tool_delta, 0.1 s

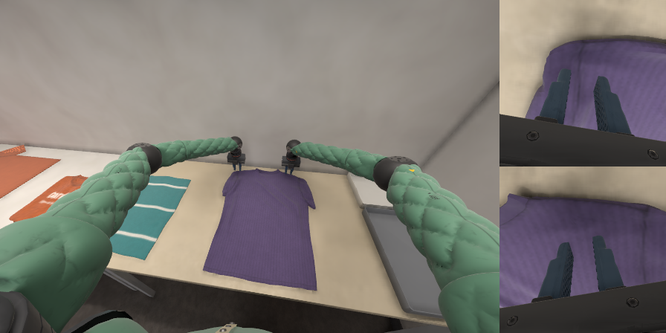R 256 757 804, 1 100 5, 99 0 -13, 23. L -84 758 841, 2 100 5, 99 -1 -14, 26. Base. Camera 822, 0 66 75, 100 0 0

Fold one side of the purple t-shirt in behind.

R478490485500499500504 L492492491499498500503 B500500500
